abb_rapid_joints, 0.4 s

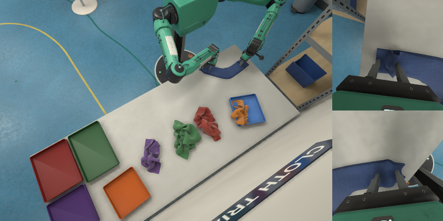R joints 87 21 -109 123 76 -75 154, 382 -29 800, 0 0 -100, -77 -64 0, 44. L joints 76 54 -94 116 76 -80 68, 499 248 802, 0 0 -100, 8 -100 0, 44. Torso joints 578. Base. Camera 919 -716 2015, -31 17 -94, 52 85 -1
T_ROB_R: MoveAbsJ [87.3,21.4,-109.5,123.5,76.2,-74.7,154.4], vmax, fine, tool0;
T_ROB_R: g_MoveTo 43.6;
T_ROB_L: MoveAbsJ [76.4,54.3,-93.5,115.7,76.4,-80.4,67.6], vmax, fine, tool0;
T_ROB_L: g_MoveTo 44.0;
Set_torso [578.3];
Set_base [0.0,0.0,0.0];

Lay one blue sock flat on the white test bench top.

T_ROB_R: MoveAbsJ [88.7,21.7,-107.9,124.2,78.4,-75.8,154.2], vmax, fine, tool0;
T_ROB_L: MoveAbsJ [79.4,53.6,-91.0,116.0,80.1,-84.2,67.7], vmax, fine, tool0;
